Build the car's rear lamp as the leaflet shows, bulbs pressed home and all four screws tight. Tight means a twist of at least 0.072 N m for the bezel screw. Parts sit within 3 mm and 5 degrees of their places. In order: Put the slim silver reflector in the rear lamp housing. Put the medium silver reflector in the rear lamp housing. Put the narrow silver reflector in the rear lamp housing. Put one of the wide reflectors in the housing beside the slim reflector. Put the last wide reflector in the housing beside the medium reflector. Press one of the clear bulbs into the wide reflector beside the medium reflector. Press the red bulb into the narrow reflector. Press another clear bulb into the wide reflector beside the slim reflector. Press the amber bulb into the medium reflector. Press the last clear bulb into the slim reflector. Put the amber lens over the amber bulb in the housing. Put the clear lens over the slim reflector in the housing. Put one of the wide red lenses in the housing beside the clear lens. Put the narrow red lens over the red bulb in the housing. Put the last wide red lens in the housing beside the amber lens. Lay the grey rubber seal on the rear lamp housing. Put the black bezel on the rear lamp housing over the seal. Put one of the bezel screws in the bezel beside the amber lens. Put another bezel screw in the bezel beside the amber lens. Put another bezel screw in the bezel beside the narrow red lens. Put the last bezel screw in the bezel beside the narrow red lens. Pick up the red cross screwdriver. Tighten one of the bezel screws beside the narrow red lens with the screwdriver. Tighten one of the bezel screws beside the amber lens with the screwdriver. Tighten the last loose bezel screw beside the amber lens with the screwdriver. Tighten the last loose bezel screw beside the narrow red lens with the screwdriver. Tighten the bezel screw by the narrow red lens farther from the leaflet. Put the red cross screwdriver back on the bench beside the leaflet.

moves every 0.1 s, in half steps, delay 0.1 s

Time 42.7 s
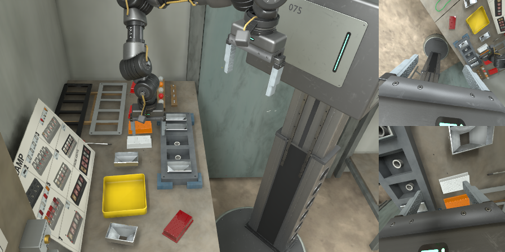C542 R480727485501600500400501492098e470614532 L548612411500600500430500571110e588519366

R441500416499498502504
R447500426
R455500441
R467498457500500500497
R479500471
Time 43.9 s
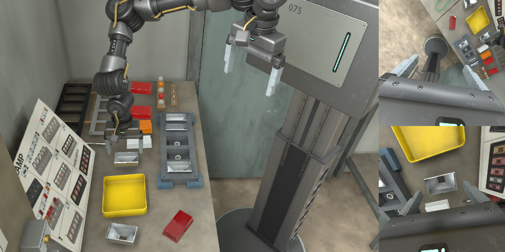C542 R464727463500600500400500491100e465618510 L548612411500600500430500571110e588519366

R502512499
R502526499502498501500
R504534499
R502532501
R502524501
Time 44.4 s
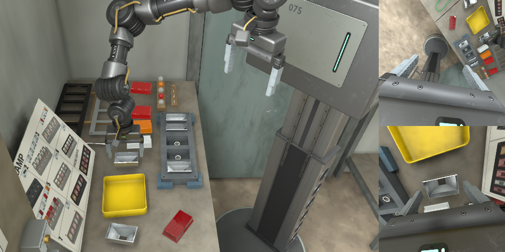C542 R464733462500600501400500490100e465621508 L548612411500600500430500571110e588519366

R502514501
hold
hold
R500500500499500502478
hold
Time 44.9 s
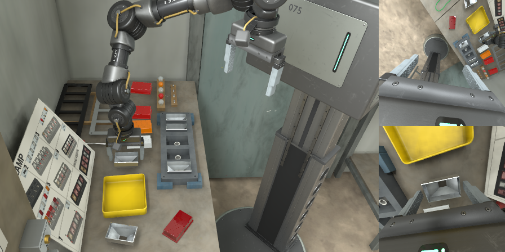C542 R464735462500600501400500490100e466623507 L548612411500600500430500571110e588519366

hold
hold
hold
hold
R500500500500500500493
R500500500500500500504
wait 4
R501488498e494488498
R502472499
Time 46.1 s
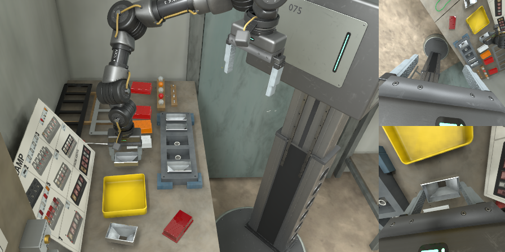C542 R464735462499600500400499490083e466624507 L548612411500600500430500571110e588519366

R502454499
R502442501
R507446504
R514456510
R528472519
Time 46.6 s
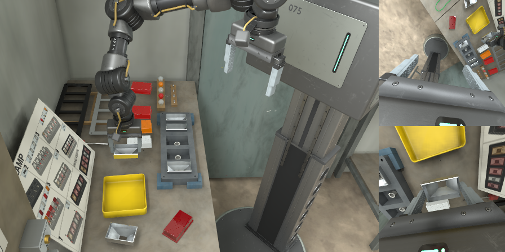C542 R465724463499600500400499490083e464616511 L548612411500600500430500571110e588519366

R541484525
R555494533501502498500
R566496538
R576496545e509498534
R583496552500502500500e510498536
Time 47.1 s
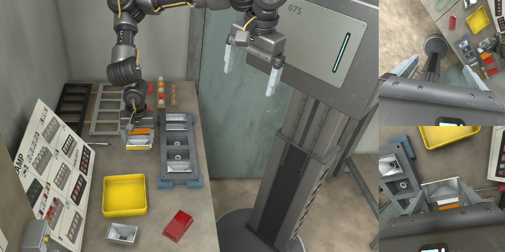C542 R477720470500600500400500491083e466615519 L548612411500600500430500571110e588519366

R587498553e512504537
R589502551e515514534
R578502546501502498500e513512527
R566500538e511510520
R550500527e508510515
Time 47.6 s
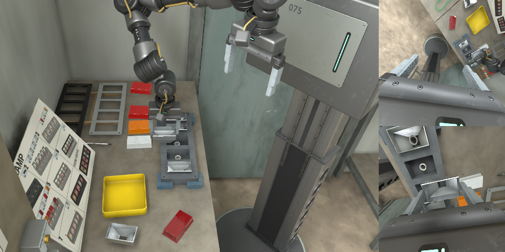C542 R499719483500600500400500493083e469617527 L548612411500600500430500571110e588519366

R538502520e507510511
R529506515e505510510
R521510513e507510506
R513512506e501508502
R506512502
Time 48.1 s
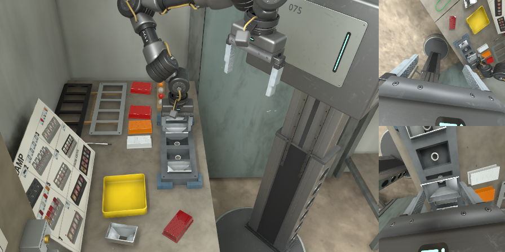C542 R509720488500600501400500493083e471620530 L548612411500600500430500571110e588519366

hold
hold
hold
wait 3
R500500500
hold
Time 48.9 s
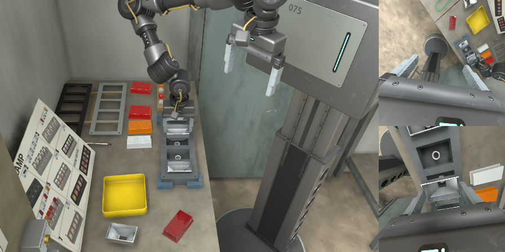C542 R510722488500600501400500493083e471620529 L548612411500600500430500571110e588519366

hold
R500510500498502499500
R500522500
R499534502
R501540502
R502536501
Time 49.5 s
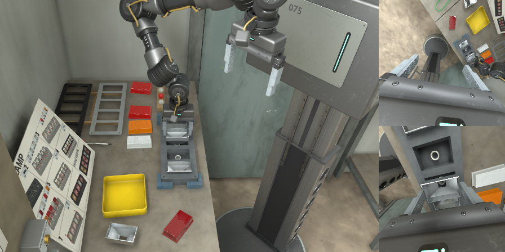C542 R510728489500600500400500494083e473622530 L548612411500600500430500571110e588519366

R502528501499500502500
R502518501
R500512500
R500506500
hold
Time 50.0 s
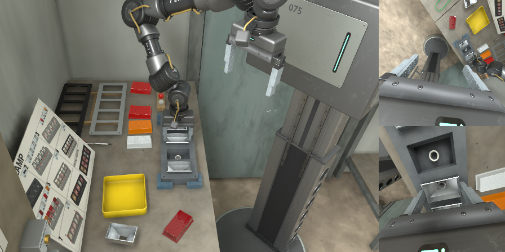C542 R510734489500600500400500494083e474626529 L548612411500600500430500571110e588519366

hold
R500500500500500500514
R500500500500500500510
hold
hold
R500498500
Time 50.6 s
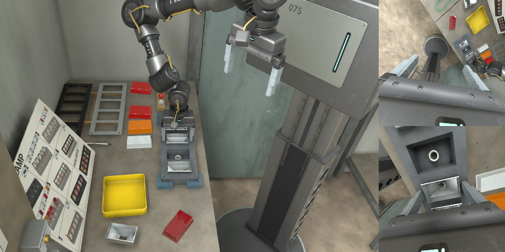C542 R510734489500600500400500494093e474627529 L548612411500600500430500571110e588519366

R501486498
R497472495
R492468483500502500500
R487470467
R483482451501502498500
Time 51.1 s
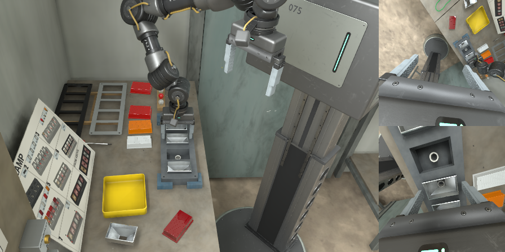C542 R509729487500600499400500494093e473624529 L548612411500600500430500571110e588519366

R478492435501504498504e482506434
R470500418502506501500e479510417
R466502404e483512409
R462500395500506500500e488510407
R462500397500506500500e491506410
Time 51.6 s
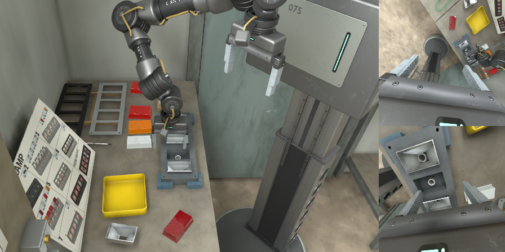C542 R502727468500600500400500498097e468626512 L548612411500600500430500571110e588519366

R462500395500506500500e495504411
R462500397500506500500e501504413
R462500397500506500500e505502414
R460500396499506502500e507500414
R461500399499506502500
